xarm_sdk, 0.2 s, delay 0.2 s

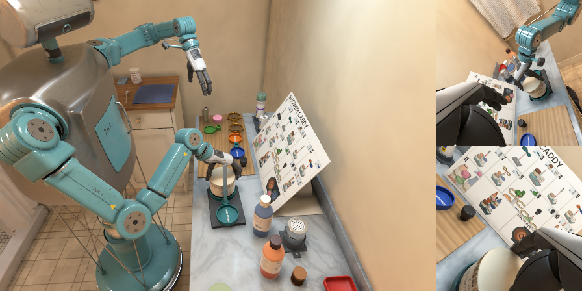R 477 -57 101, 0 -2 -100, 100 7 -1, 89, tips 15 -7 125, 21 97 126, 4 97 125. L 403 219 321, 0 0 -100, -50 87 0, 96, tips 15 17 120, 21 -111 121, 4 -111 122. Base. Camera 448 -692 787, 2 76 -65, 100 -5 -3
right.set_servo_cartesian([476.8, -57.4, 101.0, -179.7, 1.3, 94.2])
right.set_gripper_position(787)
right.move_thumb(14.7, -6.6, 124.7)
right.move_index(21.4, 97.3, 126.2)
right.move_middle(4.1, 97.2, 125.3)
left.set_servo_cartesian([403.2, 219.4, 320.8, -180.0, -0.1, -150.1])
left.set_gripper_position(850)
left.move_thumb(14.9, 17.2, 120.4)
left.move_index(21.0, -110.6, 121.3)
left.move_middle(4.4, -111.1, 122.4)
base.move(0.0, 0.0, 0.0)

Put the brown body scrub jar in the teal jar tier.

right.set_servo_cartesian([476.7, -57.3, 92.8, -179.7, 1.3, 94.2])
right.set_gripper_position(651)
right.move_thumb(16.8, 31.4, 126.7)
right.move_index(19.6, 73.4, 127.9)
right.move_middle(5.5, 79.1, 124.3)
left.set_servo_cartesian([402.9, 219.3, 320.6, -180.0, 0.0, -150.1])
left.move_thumb(14.8, 17.2, 120.4)
left.move_index(21.0, -111.6, 121.0)
left.move_middle(4.4, -111.1, 122.3)
base.move(0.0, 0.1, 0.0)
